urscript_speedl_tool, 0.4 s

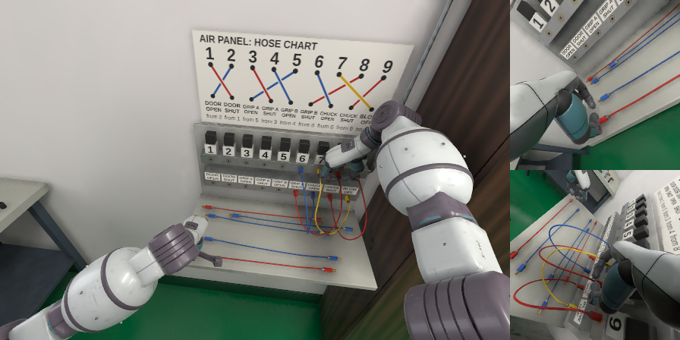R 298 493 580, 23 95 21, -96 19 22, 2, tips 26 42 134, 31 73 136, 9 56 78. L -160 666 429, -15 98 12, -7 11 -99, 3, tips 24 -42 133, 26 -75 136, 9 -54 92. Base. Camera 708, 3 63 78, 100 -4 0

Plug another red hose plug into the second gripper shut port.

speedl(in_tool([0.019, -0.002, -0.003, 0.01, 0.06, 0.01]), a=5) # right
rq_move(245) # right
set_thumb([-0.001, 0.000, -0.001]) # right
set_index([-0.006, 0.004, -0.002]) # right
set_middle([0.000, -0.002, 0.023]) # right
speedl(in_tool([0.000, 0.000, 0.000, 0.00, 0.00, 0.00]), a=5) # left
rq_move(248) # left
set_thumb([0.000, 0.000, 0.000]) # left
set_index([0.000, 0.000, 0.000]) # left
set_middle([0.000, 0.000, 0.000]) # left
set_base([0.000, 0.000, 0.000])
